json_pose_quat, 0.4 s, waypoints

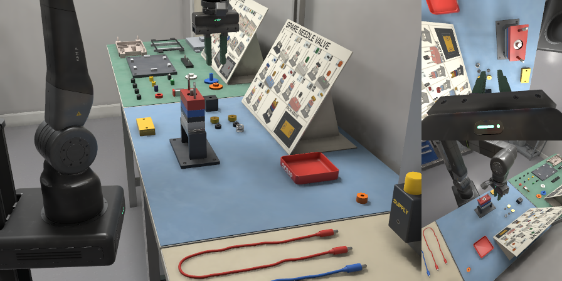R 429 165 232, 1 1 -100, -98 -20 -1, 25. Base. Camera 363 -1150 598, 3 91 -41, 100 -4 -1
{"arm": {"position": [0.429, 0.165, 0.232], "rotation": [0.004, -0.774, 0.633, -0.001], "gripper": 0.025}, "base": [0.000, 0.000, 0.000]}

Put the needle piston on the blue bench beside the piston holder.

{"arm": {"position": [0.376, 0.108, 0.238], "rotation": [-0.001, -0.774, 0.633, 0.002]}}
